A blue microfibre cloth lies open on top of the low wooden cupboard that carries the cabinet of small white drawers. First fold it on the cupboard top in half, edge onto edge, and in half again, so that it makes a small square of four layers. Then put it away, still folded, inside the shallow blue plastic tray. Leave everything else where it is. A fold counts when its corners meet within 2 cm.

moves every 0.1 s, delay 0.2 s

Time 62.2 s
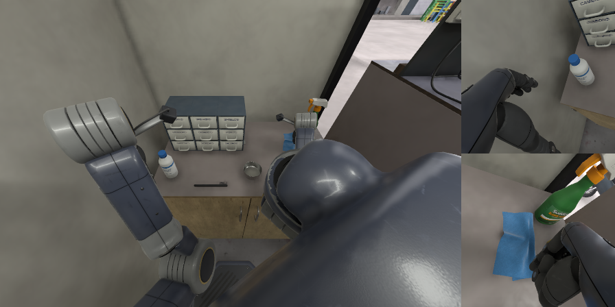C549 R582632385502600503560497580000t521544580i517548625m507543575r490540566l478539560e556623296 L440580307500600500570500428096t515512623i521394624m504394625r487393622l472396602e477596258 E455548

R485521505505500496500
R492519502
R497516501501500500500
R499509500
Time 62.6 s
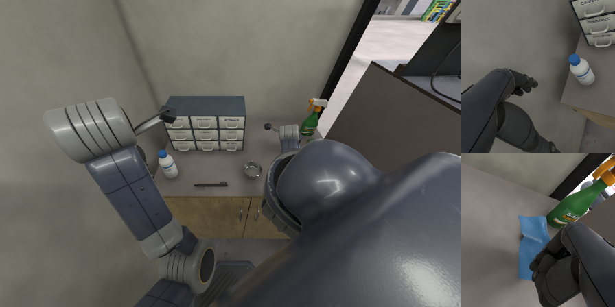C549 R573643389510599513559484579000t521544580i517548625m507543575r490540566l478539560e547628289 L440581307500600500570500428096t515512623i521394624m504394625r487393622l472396602e477596258 E455548

hold
hold
hold
R500499498
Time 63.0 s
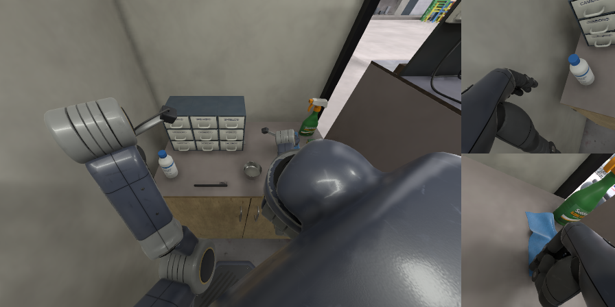C549 R572647390510599514559483579000t521544580i517548625m507543575r490540566l478539560e546629288 L440580307500600500570500428096t515512623i521394624m504394625r487393622l472396602e477596258 E455548

R500500498
hold
R501500499
R502501498
R503501496
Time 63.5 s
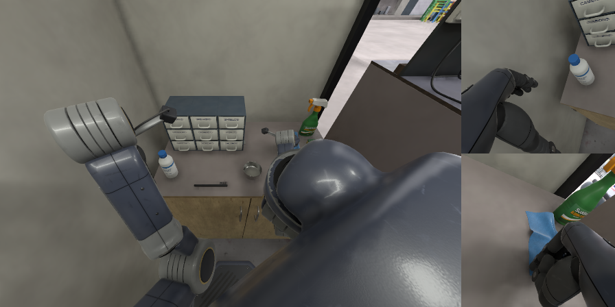C549 R573647390510599514559483579000t521544580i517548625m507543575r490540566l478539560e546629288 L440580307500600500570500428096t515512623i521394624m504394625r487393622l472396602e477596258 E455548

R504501494
R505501493
R505501494
R506501494
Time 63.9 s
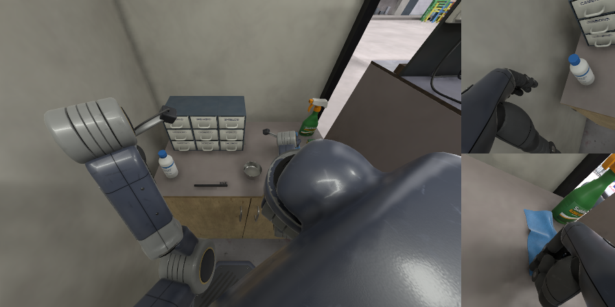C549 R574647388510599514559483579000t521544580i517548624m507543575r490540566l478539560e546629287 L440580307500600500570500428096t515512623i521394624m504394625r487393622l472396602e477596258 E455548

R506501495
R506501495
R507502495i500501500
R507502496
